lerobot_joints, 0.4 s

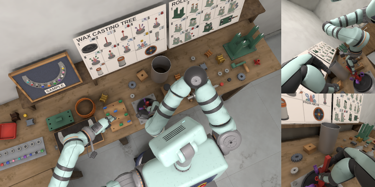R joints 136 25 -100 128 -137 114 -16, 403 4 102, 46 28 -84, 49 -87 -2, 5, tips 14 28 105, 13 53 105, 6 37 55. L joints -1 92 41 133 155 -55 -14, 362 201 252, 13 -48 -87, -34 80 -50, 18, tips 13 -18 105, 12 -60 105, 6 -37 62. Torso joints 156. Base. Camera 139 158 1337, 26 -11 -96, -40 -92 0
{"right_j1.pos": 135.8, "right_j2.pos": 24.7, "right_j3.pos": -100.0, "right_j4.pos": 128.2, "right_j5.pos": -137.4, "right_j6.pos": 114.5, "right_j7.pos": -16.2, "right_grip.pos": 6, "right_thumb_x.pos": 13.9, "right_thumb_y.pos": 27.6, "right_thumb_z.pos": 104.9, "right_index_x.pos": 13.3, "right_index_y.pos": 53.5, "right_index_z.pos": 105.5, "right_middle_x.pos": 5.7, "right_middle_y.pos": 37.1, "right_middle_z.pos": 55.4, "left_j1.pos": -1.2, "left_j2.pos": 91.7, "left_j3.pos": 41.3, "left_j4.pos": 132.5, "left_j5.pos": 154.9, "left_j6.pos": -54.8, "left_j7.pos": -13.9, "left_grip.pos": 22, "left_thumb_x.pos": 12.7, "left_thumb_y.pos": -18.2, "left_thumb_z.pos": 104.7, "left_index_x.pos": 12.3, "left_index_y.pos": -60.3, "left_index_z.pos": 105.3, "left_middle_x.pos": 5.7, "left_middle_y.pos": -36.8, "left_middle_z.pos": 62.2, "t1.pos": 155.7, "forward.pos": 0.0, "left.pos": 0.0, "turn_left.pos": 0.0}

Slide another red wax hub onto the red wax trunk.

{"right_j1.pos": 135.6, "right_j2.pos": 24.5, "right_j3.pos": -100.1, "right_j4.pos": 128.1, "right_j5.pos": -137.6, "right_j6.pos": 114.4, "right_j7.pos": -16.0, "right_grip.pos": 0, "right_thumb_x.pos": 14.7, "right_thumb_y.pos": 34.6, "right_thumb_z.pos": 103.0, "right_index_x.pos": 14.1, "right_index_y.pos": 46.7, "right_index_z.pos": 103.6, "right_middle_x.pos": 5.6, "right_middle_y.pos": 37.1, "right_middle_z.pos": 56.2, "left_j1.pos": -1.2, "left_j2.pos": 91.7, "left_j3.pos": 41.2, "left_j4.pos": 132.5, "left_j5.pos": 154.9, "left_j6.pos": -54.8, "left_j7.pos": -13.9, "left_grip.pos": 22, "left_thumb_x.pos": 12.8, "left_thumb_y.pos": -18.8, "left_thumb_z.pos": 104.7, "left_index_x.pos": 12.2, "left_index_y.pos": -60.4, "left_index_z.pos": 105.3, "left_middle_x.pos": 5.7, "left_middle_y.pos": -36.8, "left_middle_z.pos": 62.3, "t1.pos": 155.7, "forward.pos": 0.0, "left.pos": -0.1, "turn_left.pos": 0.0}
